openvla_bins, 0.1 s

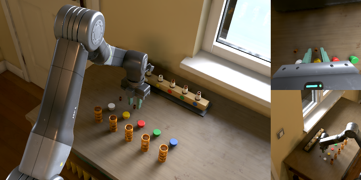R -3 57 1240, -3 71 70, 81 43 -40, 30. Base. Camera 940, 3 -71 -70

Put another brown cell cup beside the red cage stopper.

131 122 124 128 128 128 70 128 128 128
